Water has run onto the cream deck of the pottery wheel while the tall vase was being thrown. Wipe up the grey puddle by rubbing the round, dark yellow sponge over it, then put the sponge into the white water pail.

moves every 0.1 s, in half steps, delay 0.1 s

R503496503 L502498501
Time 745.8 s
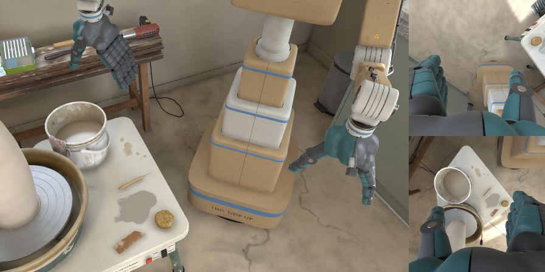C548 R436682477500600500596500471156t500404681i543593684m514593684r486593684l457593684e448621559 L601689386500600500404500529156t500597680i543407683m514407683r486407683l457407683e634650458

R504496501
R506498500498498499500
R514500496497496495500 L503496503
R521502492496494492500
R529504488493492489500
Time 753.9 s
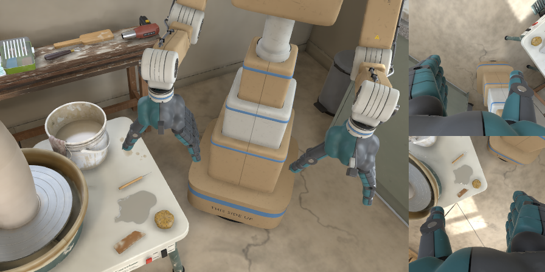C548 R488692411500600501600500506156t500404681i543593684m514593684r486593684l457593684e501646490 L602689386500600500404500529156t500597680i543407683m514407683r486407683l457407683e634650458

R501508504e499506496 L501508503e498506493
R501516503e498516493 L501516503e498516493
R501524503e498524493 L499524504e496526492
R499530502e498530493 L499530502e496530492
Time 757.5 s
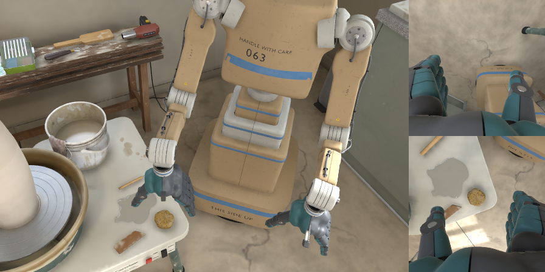C548 R488769411500600501600500506156t500404681i543593684m514593684r486593684l457593684e499725490 L603778391503599510404500529156t500597680i543407683m514407683r486407683l457407683e634729459

R499526502e493542489 L504542508503500499500e501544492
R500518500e495532490 L502530507e499534491
R500510500e496518492 L501518504502500501500e498518493
hold
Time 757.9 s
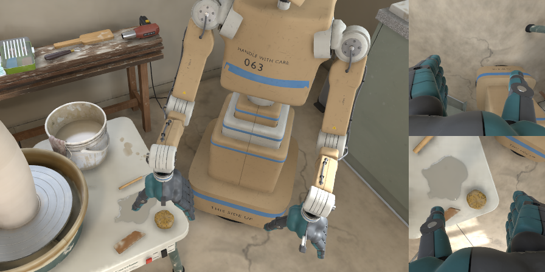C548 R488774411500600500600500506156t500404681i543593684m514593684r486593684l457593684e498734489 L604787393503599512404500529156t500597680i543407683m514407683r486407683l457407683e635739459

R501500503
hold
hold
hold
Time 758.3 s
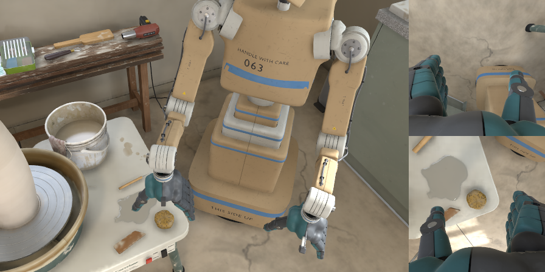C548 R488775411500600501600500506156t500404681i543593684m514593684r486593684l457593684e498734489 L604787393503599512404499529156t500597680i543407683m514407683r486407683l457407683e635740458

Rt500501500i500499500m500499500r500499500l500499500
R499500502t500506500i500493500m500493500r500493500l500493500
R499502502t500512500i500488500m500488500r500488500l500488500
R499506502i500489500m500489500r500489500l500489500
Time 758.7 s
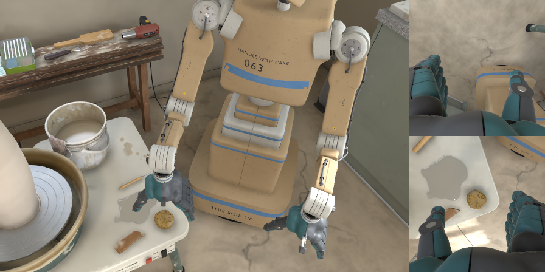C548 R488775411500600501600500506152t500409681i543587684m514587684r486587684l457587684e498734489 L604787393503599512404500529156t500597680i543407683m514407683r486407683l457407683e635740458

R502508501t500510499i500489499m500489499r500489499l500489499
R502510501t500510499i500489500m500489500r500489500l500489500
R499510502t500510500i500489500m500489500r500489500l500489500 L499498502
R499512502497500501500t500511500i500488500m500488500r500488500l500488500
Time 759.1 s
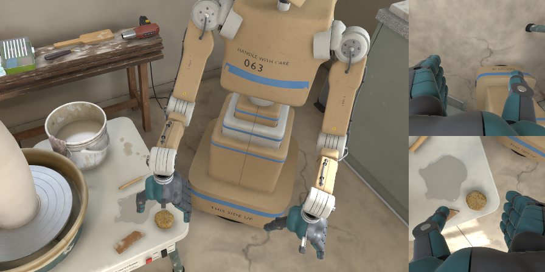C548 R488778411500600501600500506130t500419681i543575684m514575684r486575684l457575684e499735489 L604787393503599512404500529156t500597680i543407683m514407683r486407683l457407683e635740458

R500512500t500511500i500489500m500489500r500489500l500489500
R502512501t500510500i500489500m500489500r500489500l500489500
R501514503t500510500i500489500m500489500r500489500l500489500
R499516504t500510500i500495500m500495500r500495500l500495500
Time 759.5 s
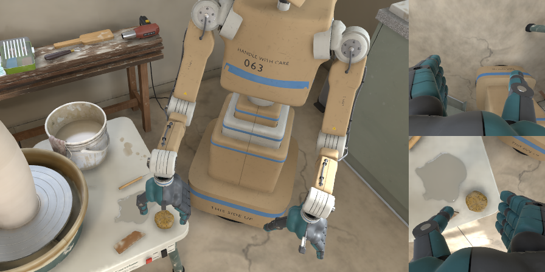C548 R488781411500600500600500506106t500430681i543562684m514562684r486562684l457562684e499736490 L604787393503599512404500529156t500597680i543407683m514407683r486407683l457407683e635740459

R499516502t500510500i500495500m500495500r500495500l500495500
R499516502t500501500i500499500m500499500r500499500l500499500
R501514503t500505500i500496500m500496500r500496500l500496500
R499514502t500503500i500498500m500498500r500498500l500498500
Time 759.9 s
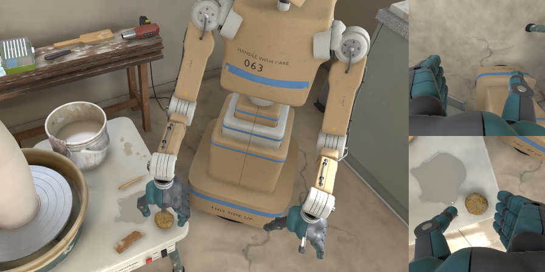C548 R488785411500600500600500506093t500437681i543557684m514557684r486557684l457557684e500736491 L603787393503599512404500529156t500597680i543407683m514407683r486407683l457407683e635740459

R500512500
R499512502i500499500m500499500r500499500l500499500
R501508503t500508500i500496500m500496500r500496500l500496500
R499508502t500500499i500499500m500499500r500499500l500499500
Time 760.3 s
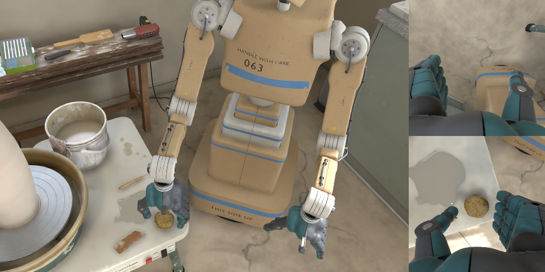C548 R488788411500600500600500506089t500440681i543555684m514555684r486555684l457555684e501737492 L604787393503599512404500529156t500597680i543407683m514407683r486407683l457407683e635740459

R500506500t500506500i500498500m500498500r500498500l500498500
R499506502t500499500i500502500m500502500r500502500l500502500
Rt500499500
R501500503
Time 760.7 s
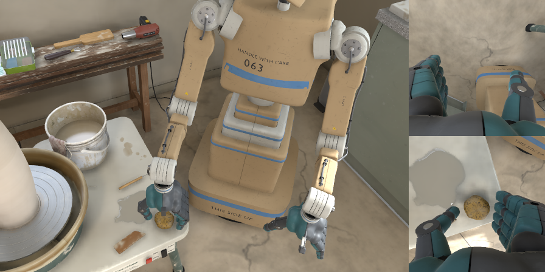C548 R488790411500600500600500506085t500443681i543554684m514554684r486554684l457554684e501737492 L603787393503599512404500529156t500597680i543407683m514407683r486407683l457407683e635740459

R502498501
hold
hold
hold
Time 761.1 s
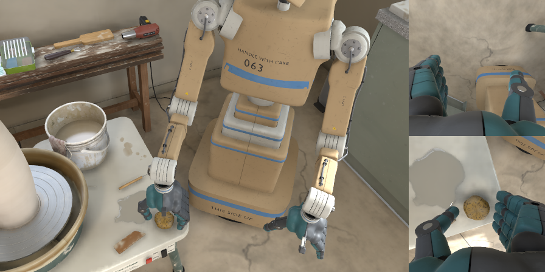C548 R488790411500600500600500506087t500442681i543555684m514555684r486555684l457555684e501737492 L604787393503599512404500529156t500597680i543407683m514407683r486407683l457407683e635740459

R499500502t500500499
R499504502t500505500i500498500m500498500r500498500l500498500
R497508501t500502500
R497510501t500504500
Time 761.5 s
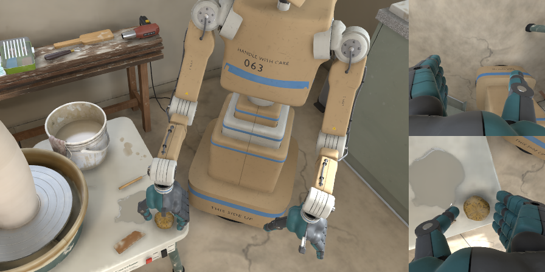C548 R488791411500600500600500506085t500443680i543554684m514554684r486554684l457554684e501737492 L604787393503599512404500529156t500597680i543407683m514407683r486407683l457407683e635740459

R499508502t500510500i500495500m500495500r500495500l500495500
R499504502t500502500i500499500m500499500r500499500l500499500
Rt500508500i500496500m500496500r500496500l500496500
R499498502t500497500i500500499m500500499r500500499l500500499
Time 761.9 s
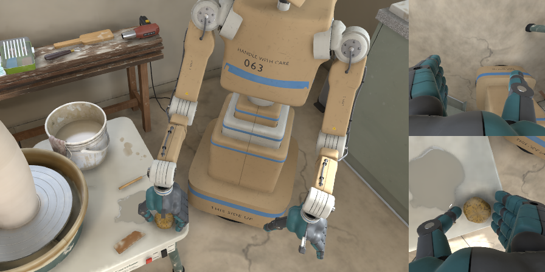C548 R488793411500600500600500506077t500448680i543551684m514551684r486551684l457551684e501737492 L604787393503599512404500529156t500597680i543407683m514407683r486407683l457407683e635740459

hold
Ri500501500m500501500r500501500l500501500
Rt500503500i500497500m500497500r500497500l500497500
Rt500505500i500495501m500495501r500495501l500495501
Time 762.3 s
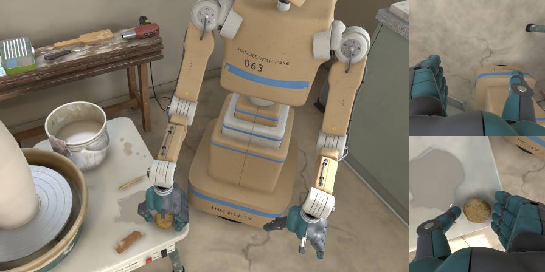C548 R488794411500600500600500506078t500447680i543551683m514551683r486551683l457551683e501737493 L604788393503599512404500529156t500597680i543407683m514407683r486407683l457407683e635740459

Ri500495500m500495500r500495500l500495500
Rt500505500i500495500m500495500r500495500l500495500
Rt500505500i500495500m500495500r500495500l500495500
Rt500505500i500495500m500495500r500495500l500495500
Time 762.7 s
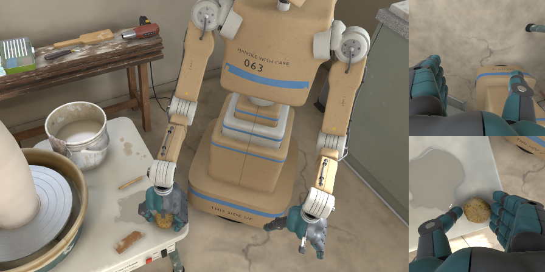C548 R488794411500600500600500506068t500452681i543546683m514546683r486546683l457546683e501737493 L604788393503599512404500529156t500597680i543407683m514407683r486407683l457407683e635740459

Rt500505500i500495500m500495500r500495500l500495500
Rt500505500i500495500m500495500r500495500l500495500
Rt500505500i500495500m500495500r500495500l500495500
Rt500505500i500495500m500495500r500495500l500495500
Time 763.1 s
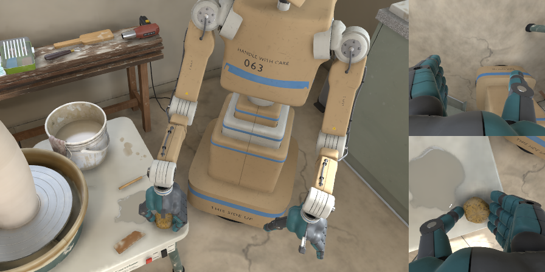C548 R488794411500600500600500506059t500455681i543541684m514541684r486541684l457541684e501737493 L604788393503599512404500529156t500597680i543407683m514407683r486407683l457407683e635740459

Rt500505500i500495500m500495500r500495500l500495500
Rt500506500i500495500m500495500r500495500l500495500
Ri500495500m500495500r500495500l500495500
Rt500506500i500495500m500495500r500495500l500495500
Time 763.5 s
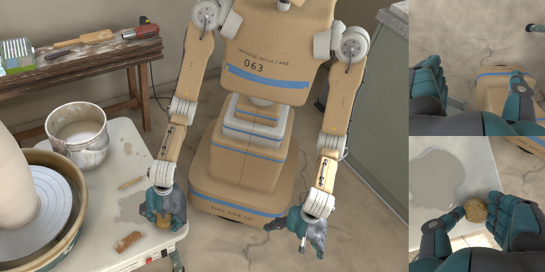C548 R488794411500600500600500506052t500458681i543536684m514536684r486536684l457536684e501737493 L604788393503599512404500529156t500597680i543407683m514407683r486407683l457407683e635740459

Rt500501500i500494500m500494500r500494500l500494500
Ri500494500m500494500r500494500l500494500
Ri500494500m500494500r500494500l500494500
Rt500501499i500494499m500494499r500494499l500494499
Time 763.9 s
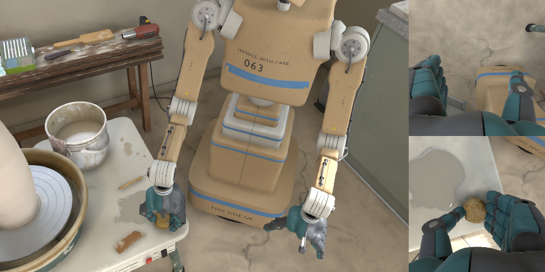C548 R488794411500600500600500506047t500458681i543531684m514531684r486531684l457531684e501737493 L604788393503599512404500529156t500597680i543407683m514407683r486407683l457407683e635740459

Ri500493499m500493499r500493499l500493499
hold
Rt500501500i500494500m500494500r500494500l500494500
Ri500495500m500495500r500495500l500495500
